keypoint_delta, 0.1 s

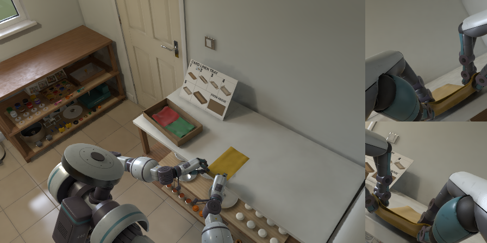R 134 1455 972, 21 71 67, 36 -70 62, 0, tips 21 46 155, 30 64 155, 6 62 155. L 49 1454 1046, 66 71 25, -60 70 -39, 0, tips 21 -48 155, 31 -65 156, 6 -63 155. Base. Camera 2293, -4 71 71, 100 6 0

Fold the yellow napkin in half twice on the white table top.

R509486508492510489493512491t501517495i499493497m500496498 L508486508491509492492511493t501484495i499512496m500504498 B500500500
